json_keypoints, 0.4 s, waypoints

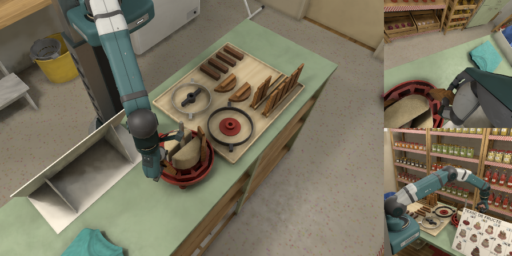R 677 -187 159, -23 50 -83, 43 -71 -55, 8, tips 18 31 107, 18 61 107, 6 46 63. Base. Camera 1064 -397 992, -43 36 -83, 65 76 0
{"arm": {"points": [705.1, -247.2, 258.6, 670.9, -176.7, 166.6, 682.8, -196.5, 151.3], "thumb": [18.0, 30.9, 106.5], "index": [18.0, 61.4, 107.4], "middle": [6.3, 45.8, 63.0]}, "base": [0.0, 0.0, 0.000]}

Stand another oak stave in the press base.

{"arm": {"points": [697.6, -235.6, 243.4, 666.1, -167.4, 149.3, 674.5, -181.8, 138.2], "thumb": [18.1, 35.1, 104.0], "index": [18.2, 57.6, 105.9], "middle": [6.3, 44.5, 62.4]}}
